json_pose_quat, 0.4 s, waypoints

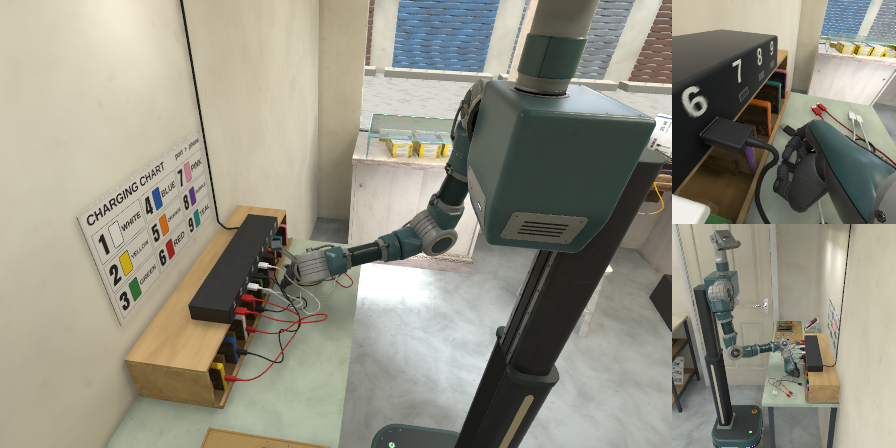R 508 -201 12, 53 -4 -85, -9 -100 -1, 2, tips 17 35 107, 18 58 109, 6 45 63, -10 43 56, -22 42 51. Base. Camera 286 590 731, 8 -84 -54, -99 -12 3
{"arm": {"position": [0.508, -0.201, 0.012], "rotation": [0.007, 0.961, -0.044, 0.274], "gripper": 0.002, "thumb": [0.017, 0.035, 0.107], "index": [0.018, 0.058, 0.109], "middle": [0.006, 0.045, 0.063], "ring": [-0.010, 0.043, 0.056], "little": [-0.022, 0.042, 0.051]}, "base": [0.000, 0.000, 0.000]}

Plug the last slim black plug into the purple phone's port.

{"arm": {"position": [0.510, -0.202, 0.004], "rotation": [0.013, 0.961, -0.041, 0.275], "gripper": 0.000, "thumb": [0.017, 0.041, 0.103], "index": [0.020, 0.051, 0.105], "middle": [0.006, 0.044, 0.064], "ring": [-0.010, 0.043, 0.057], "little": [-0.021, 0.042, 0.051]}, "base": [0.000, 0.000, 0.001]}
